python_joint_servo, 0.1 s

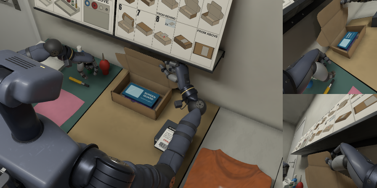R joints 31 10 -5 72 119 -55 -57, 644 -82 234, 21 96 -18, 52 5 85, 0, tips 24 48 120, 16 56 126, 7 45 62, -10 43 56, -22 42 51. L joints 44 58 -46 109 68 -59 13, 536 222 128, 0 -14 -99, -87 50 -7, 16, tips 15 -25 124, 15 -68 125, 7 -43 74, -10 -40 66, -21 -39 60. Torso joints 688. Base. Camera -190 -482 1135, 56 34 -76, 50 -87 -2
right.servo_j([0.550, 0.182, -0.089, 1.254, 2.085, -0.963, -0.999])
right.gripper.move(0.000)
right.move_thumb(0.024, 0.048, 0.120)
right.move_index(0.016, 0.056, 0.126)
right.move_middle(0.007, 0.045, 0.062)
right.move_ring(-0.010, 0.043, 0.056)
right.move_little(-0.022, 0.042, 0.051)
left.servo_j([0.777, 1.014, -0.805, 1.906, 1.188, -1.023, 0.229])
left.gripper.move(0.016)
left.move_thumb(0.015, -0.025, 0.124)
left.move_index(0.015, -0.068, 0.125)
left.move_middle(0.007, -0.043, 0.074)
left.move_ring(-0.010, -0.040, 0.066)
left.move_little(-0.021, -0.039, 0.060)
torso.move(0.688)
base.move(0.000, 0.000, 0.000)

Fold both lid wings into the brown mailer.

right.servo_j([0.541, 0.185, -0.093, 1.280, 2.077, -0.932, -0.941])
right.move_thumb(0.018, 0.061, 0.114)
right.move_index(0.021, 0.030, 0.113)
right.move_ring(-0.010, 0.043, 0.055)
right.move_little(-0.021, 0.041, 0.052)
left.servo_j([0.777, 1.016, -0.804, 1.911, 1.188, -1.025, 0.232])
base.move(0.000, 0.000, -0.001)
